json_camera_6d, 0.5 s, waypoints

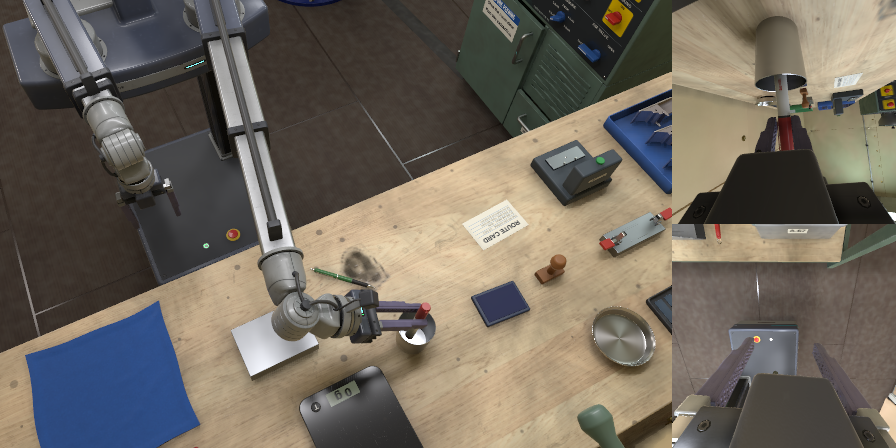R -392 -16 1237, -2 50 86, -93 31 -20, 80. L 143 162 996, 86 8 50, -21 -85 49, 19. Camera 1072, 2 -50 -86
{"right": {"position": [-0.392, -0.016, 1.237], "rotation": [0.369, 0.807, -0.461, -0.929, 0.309, -0.203], "gripper": 0.080}, "left": {"position": [0.143, 0.162, 0.996], "rotation": [-0.458, 0.527, 0.716, -0.207, -0.847, 0.490], "gripper": 0.019}}

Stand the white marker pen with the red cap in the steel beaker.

{"right": {"position": [-0.392, -0.016, 1.237], "rotation": [0.369, 0.807, -0.461, -0.929, 0.308, -0.203], "gripper": 0.080}, "left": {"position": [0.153, 0.174, 1.021], "rotation": [-0.568, 0.510, 0.645, -0.207, -0.848, 0.488], "gripper": 0.000}}
